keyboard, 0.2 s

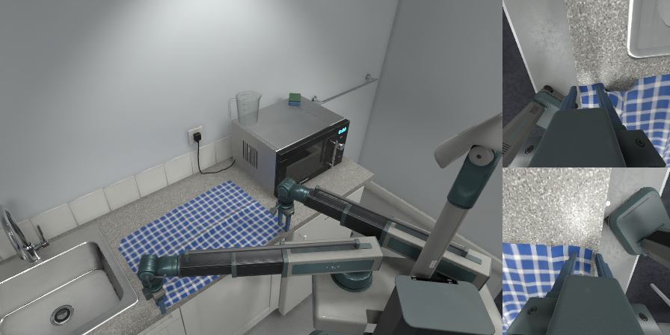R 154 1183 1055, 1 100 0, 62 0 -79, 36. L -329 1183 664, 0 100 0, -61 0 79, 36. Camera 2107, 0 62 78, 100 0 0

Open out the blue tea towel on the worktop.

L> a3 w4
